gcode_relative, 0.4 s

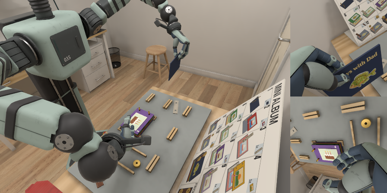R 501 -194 160, -32 95 0, 0 0 -100, 30, tips 13 18 104, 17 60 105, 3 61 106, -11 61 102. L 534 206 192, -7 -42 -91, -99 17 0, 0, tips 13 -34 104, 20 -45 106, 3 -44 104, -11 -43 102. Base. Camera 709 -464 534, -37 68 -63, 91 42 -8

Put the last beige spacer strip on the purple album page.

T1 G91 G1 X7.5 Y20.7 Z-7.6 A-4.9 B-7.4 C6.3 S29.9
T2 G91 G1 X-0.1 Y-0.3 Z0.1
